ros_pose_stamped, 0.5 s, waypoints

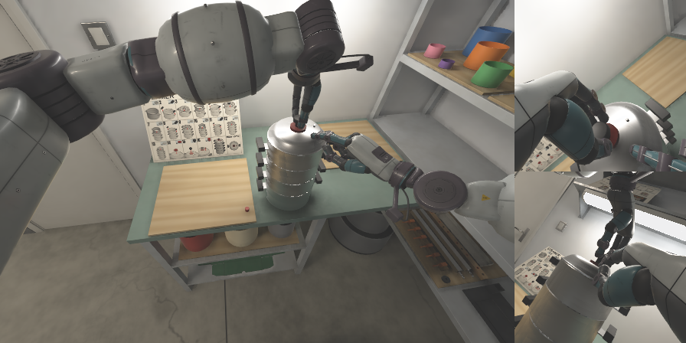R 587 -279 271, 63 37 -68, 59 34 73, 0, tips 44 96 117, 40 136 150, 7 50 81. L 679 -206 357, -1 0 -100, -98 18 1, 27, tips 22 -32 153, 34 -79 155, 9 -81 155. Base. Head -8 47. Camera 183 -11 683, 68 -9 -73, -14 -99 0
right_pose: {position: {x: 0.5873, y: -0.2789, z: 0.2707}, orientation: {x: 0.459, y: 0.795, z: 0.345, w: 0.197}}
right_gripper: {position: 0.0000}
right_thumb: {thumb_x: 0.0442, thumb_y: 0.0957, thumb_z: 0.1170}
right_index: {index_x: 0.0404, index_y: 0.1360, index_z: 0.1496}
right_middle: {middle_x: 0.0072, middle_y: 0.0500, middle_z: 0.0806}
left_pose: {position: {x: 0.6791, y: -0.2060, z: 0.3567}, orientation: {x: 0.641, y: -0.768, z: -0.004, w: 0.002}}
left_gripper: {position: 0.0275}
left_thumb: {thumb_x: 0.0219, thumb_y: -0.0321, thumb_z: 0.1532}
left_index: {index_x: 0.0341, index_y: -0.0787, index_z: 0.1548}
left_middle: {middle_x: 0.0092, middle_y: -0.0812, middle_z: 0.1549}
base: {forward: 0.0000, left: 0.0000, turn_left: 0.000}
head: {pan: -0.139, tilt: 0.821}

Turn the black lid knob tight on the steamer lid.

right_pose: {position: {x: 0.5877, y: -0.2809, z: 0.2629}, orientation: {x: 0.462, y: 0.800, z: 0.332, w: 0.192}}
right_thumb: {thumb_x: 0.0442, thumb_y: 0.0961, thumb_z: 0.1174}
right_index: {index_x: 0.0386, index_y: 0.1193, index_z: 0.1538}
right_middle: {middle_x: 0.0072, middle_y: 0.0500, middle_z: 0.0805}
left_pose: {position: {x: 0.6793, y: -0.2042, z: 0.3560}, orientation: {x: 0.247, y: -0.969, z: -0.001, w: 0.005}}
left_gripper: {position: 0.0107}
left_thumb: {thumb_x: 0.0216, thumb_y: -0.0468, thumb_z: 0.1501}
left_index: {index_x: 0.0331, index_y: -0.0717, index_z: 0.1528}
left_middle: {middle_x: 0.0090, middle_y: -0.0733, middle_z: 0.1517}
base: {forward: 0.0000, left: -0.0001, turn_left: 0.000}
